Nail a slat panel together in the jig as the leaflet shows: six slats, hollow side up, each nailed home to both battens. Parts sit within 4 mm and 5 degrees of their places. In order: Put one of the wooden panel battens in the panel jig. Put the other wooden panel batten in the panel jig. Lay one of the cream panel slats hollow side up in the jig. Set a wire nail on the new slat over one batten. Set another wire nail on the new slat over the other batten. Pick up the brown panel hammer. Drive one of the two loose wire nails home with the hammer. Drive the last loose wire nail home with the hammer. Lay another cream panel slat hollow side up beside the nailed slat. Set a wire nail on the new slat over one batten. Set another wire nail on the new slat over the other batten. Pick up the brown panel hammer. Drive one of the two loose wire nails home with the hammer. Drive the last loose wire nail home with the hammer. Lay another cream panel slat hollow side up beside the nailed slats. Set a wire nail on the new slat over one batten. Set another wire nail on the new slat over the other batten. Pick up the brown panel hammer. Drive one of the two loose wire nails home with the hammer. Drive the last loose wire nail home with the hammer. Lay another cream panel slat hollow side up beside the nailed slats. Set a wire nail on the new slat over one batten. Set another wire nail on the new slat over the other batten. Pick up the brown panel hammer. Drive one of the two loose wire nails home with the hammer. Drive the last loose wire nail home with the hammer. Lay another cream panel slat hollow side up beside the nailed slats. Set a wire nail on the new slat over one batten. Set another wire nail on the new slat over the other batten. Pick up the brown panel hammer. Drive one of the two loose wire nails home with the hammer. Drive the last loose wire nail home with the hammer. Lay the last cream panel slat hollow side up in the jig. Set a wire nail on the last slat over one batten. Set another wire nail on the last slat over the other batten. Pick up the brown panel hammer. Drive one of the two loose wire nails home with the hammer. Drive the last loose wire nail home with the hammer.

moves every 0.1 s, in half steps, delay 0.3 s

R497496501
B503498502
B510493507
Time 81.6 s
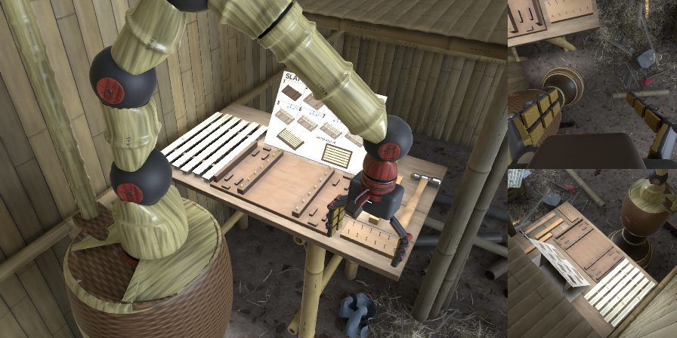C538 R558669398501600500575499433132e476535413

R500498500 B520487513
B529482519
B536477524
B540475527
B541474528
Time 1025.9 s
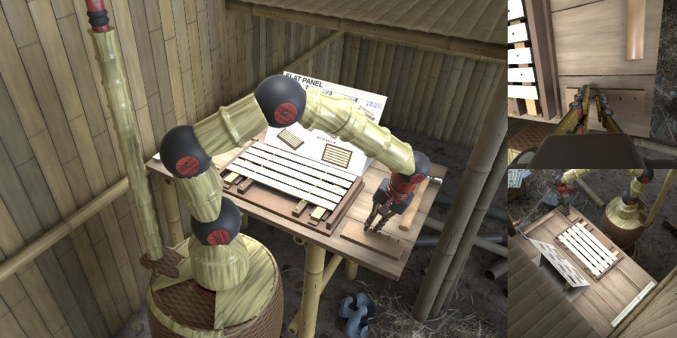C538 R589725470485597521581524447012e512603440

hold
hold
hold
hold
hold
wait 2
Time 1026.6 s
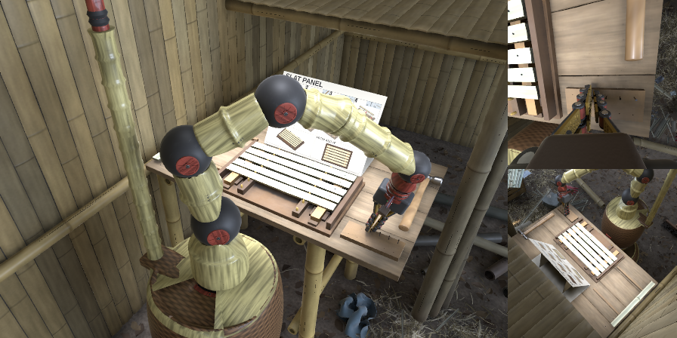C538 R590725469485597521581524447003e512603440

hold
R499486499
R499474499
R497460500
R493450502
R479436511
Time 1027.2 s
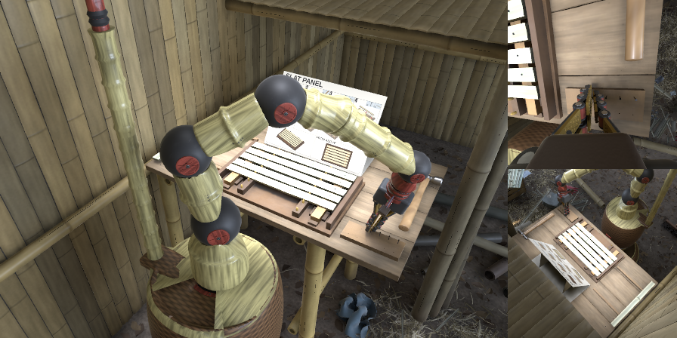C538 R590725469485597521581524447002e512603440

R461430527
R433450545499500499500
R412480558499500499500
R403496564499500499500
R403498564
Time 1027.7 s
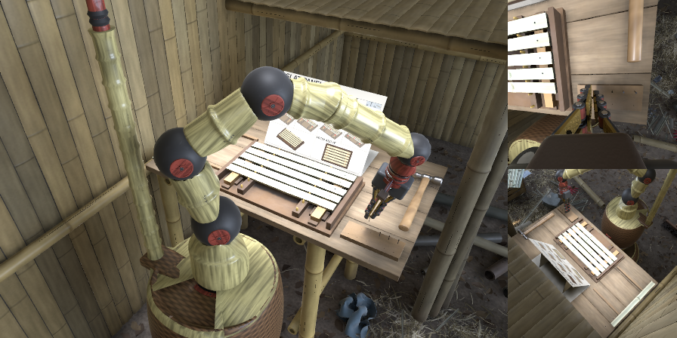C538 R587713471486597521581524447002e503597439

R403498564501500499500
R402498563501500499500
R403498564499500499500
R403498564
R405498563500498500500
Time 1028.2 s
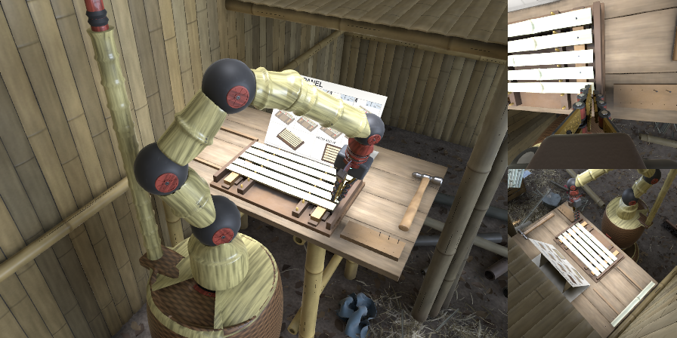C538 R562709489489597520582520446002e484593438

R406498564501498499500
R406498564500500500500
R406498564500500500500
R406498564500500500500
R405496565500500500500
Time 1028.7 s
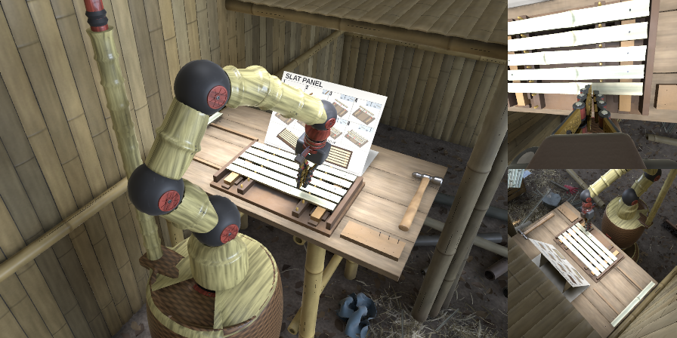C538 R537709506492598518583517446002e473592433

R405498563500500500500
R406498564
R406498564500500500500
R406498564500500500500
R412498561
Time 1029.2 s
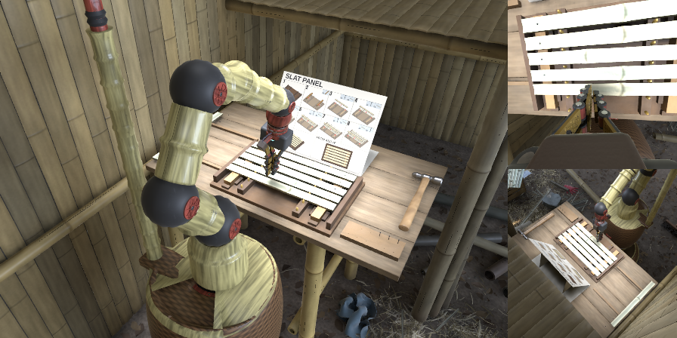C538 R512709523494599516583514446002e472590431

R420500555501500501500
R446510537
R471520517501500501500
R490516505
hold
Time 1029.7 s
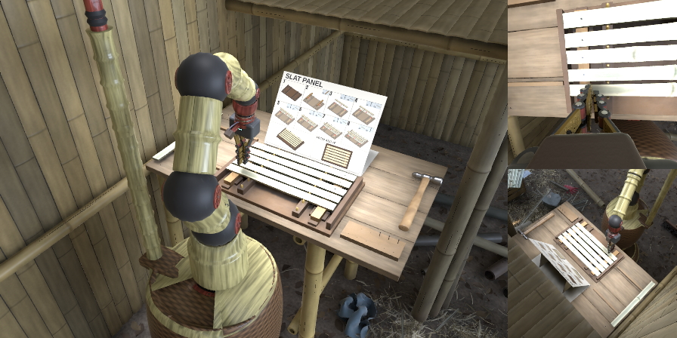C538 R488709540496599515583512445002e474590439

hold
hold
hold
hold
hold
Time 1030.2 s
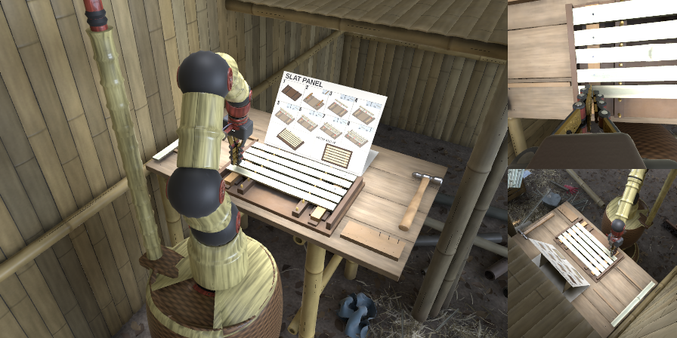C538 R484712542495599515583512445002e475590442

hold
hold
R504498496
hold
R503496497
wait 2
R500502500493500502500
R500504503487500502500
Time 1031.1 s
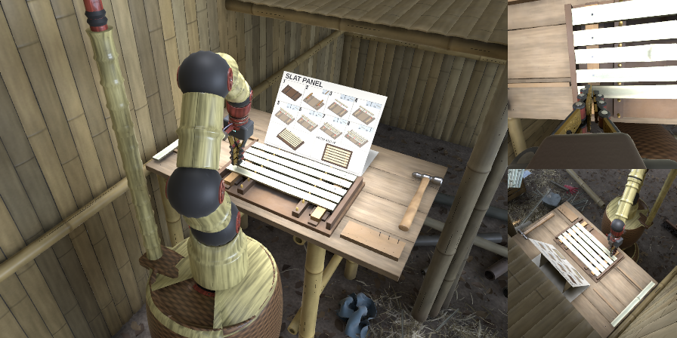C538 R484712542495599515583512445002e475591442

R500508506486500504500
R500506503490500502500
R501508499
R500506497499500501500
R500506494
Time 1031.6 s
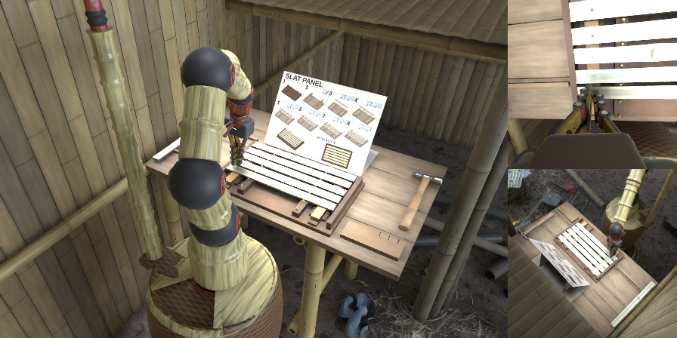C538 R484714543494599508583510445002e476591448

hold
hold
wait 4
R500506494503500503500
R500508494506500508500
R501508493508500512500
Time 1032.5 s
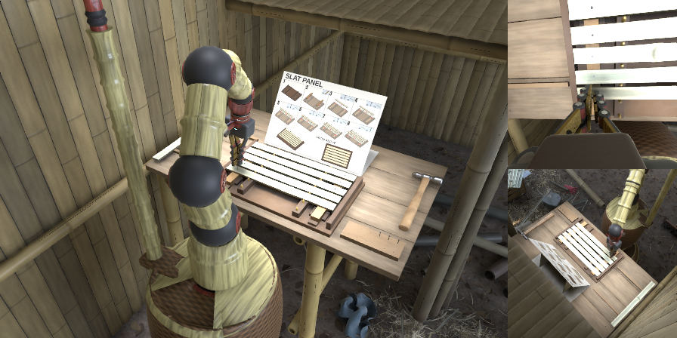C538 R484715544493600506583509444002e476591451

R501510493507500514500
R501512493507500514500
R500512494509502514500
R498512493508502512500
R498512493508500509500
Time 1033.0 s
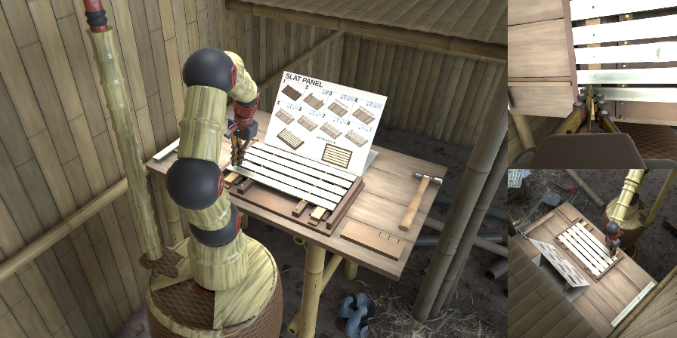C538 R484715543486598511582518445002e477591449

hold
hold
hold
hold
hold
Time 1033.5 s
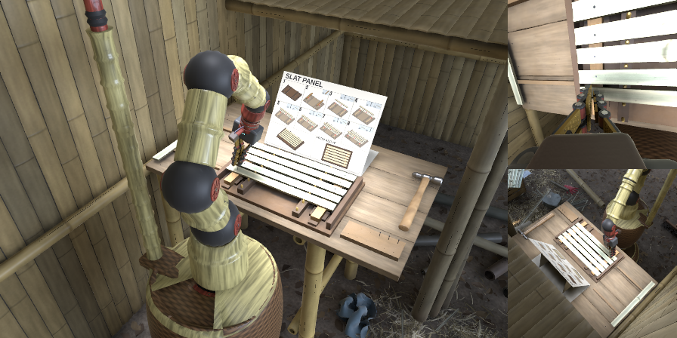C538 R485715543477596517579529446003e477592446

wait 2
R498514493503500505500
R498516493506500511500
R499518492508500515500
R499518492508500515500
R498520493509500514500
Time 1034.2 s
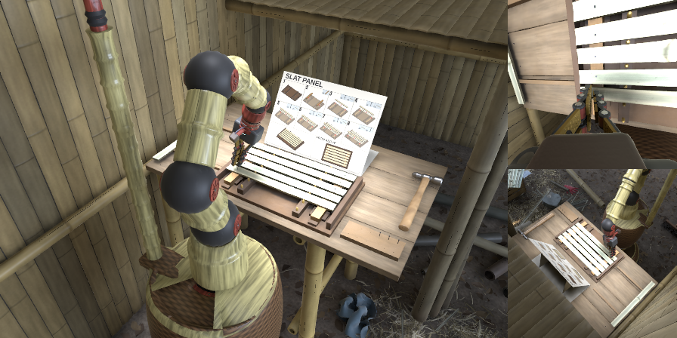C538 R485715543474595519579532447003e477592446

R497520492506500511500
R495520493503500505500
R495520493
hold
hold
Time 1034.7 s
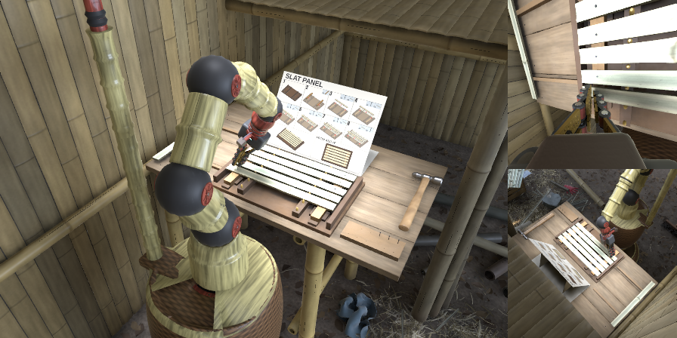C538 R486715543463589526574545450003e478594445

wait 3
R495522493502500504500
R495522493505500510500
R497524492508500512500
R495524493508500512500
R494524492506500511500
R493526493505500510500
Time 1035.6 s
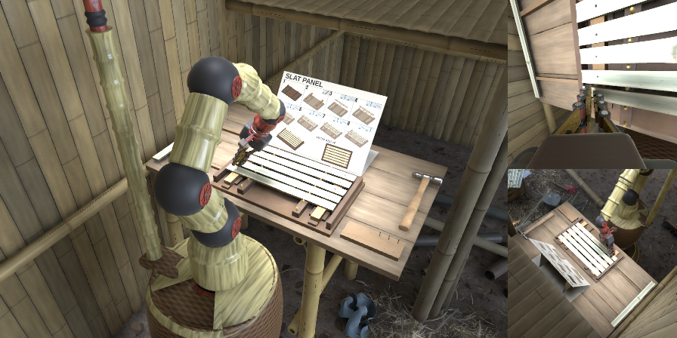C538 R486715542460587528572549451003e479595446

hold
R491524495500500500500
hold
hold
hold
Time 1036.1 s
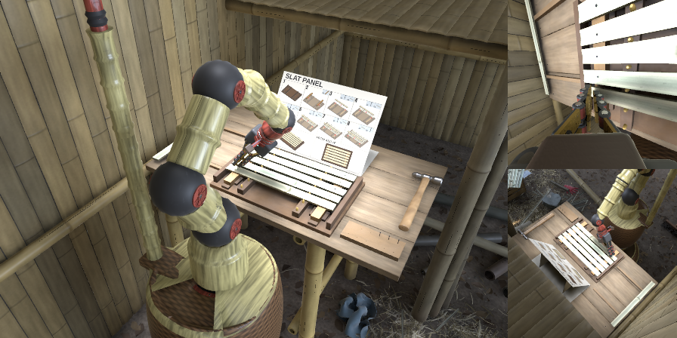C538 R487716542451581533567559455003e481597446

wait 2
R491524495501500499500
R493524493507500498500
R491524492508502499500
R491524492508502499500
R491524492507500498500
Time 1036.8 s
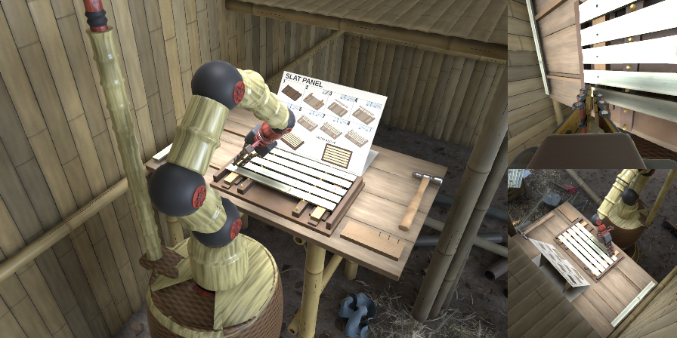C538 R486716542451580534567559455003e480597446

R491524495505500497500
R491524495
hold
hold
hold
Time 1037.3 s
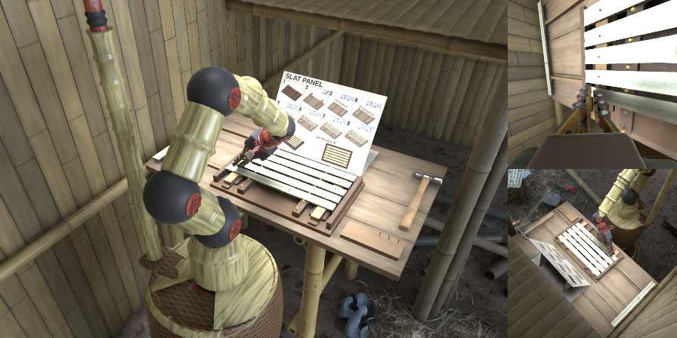C538 R486716541452577542567563461003e478598441

hold
hold
hold
R491528495
R491530495
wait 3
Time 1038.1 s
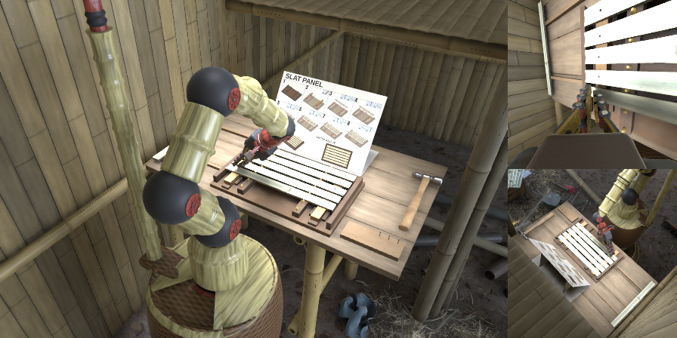C538 R487716541452577542567563461003e478598441

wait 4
R490530496498500496500
R488530495500500494500
R488530495501500493500
hold
R491530495498498496500
hold
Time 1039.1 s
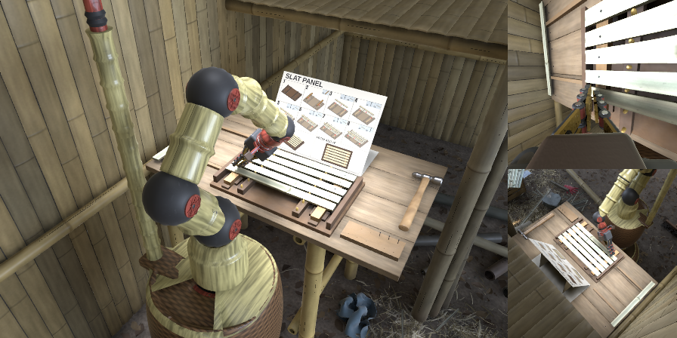C538 R486716541453577543567563462003e478598440

hold
R490530496
hold
hold
hold
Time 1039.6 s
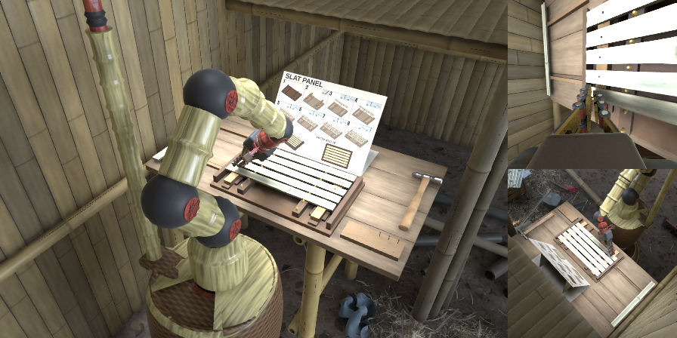C538 R486716541454577545569562463003e477598439

R490534496
R490536496
R490536496
hold
hold
hold
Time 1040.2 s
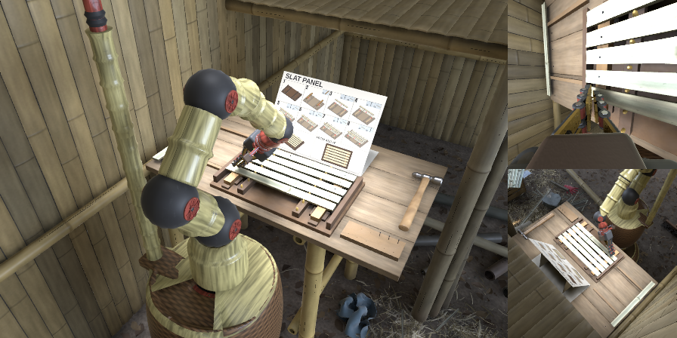C538 R486716541454577545569563463003e477598439

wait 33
R490528496
R491522498499500499500
R493516499
R494512498
R496506499500500500500
R496502499
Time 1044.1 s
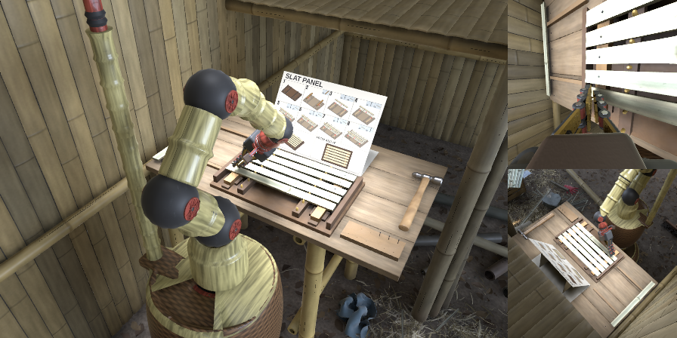C538 R486716541454577545569563463003e477599439

hold
R496502499
hold
hold
R497500500
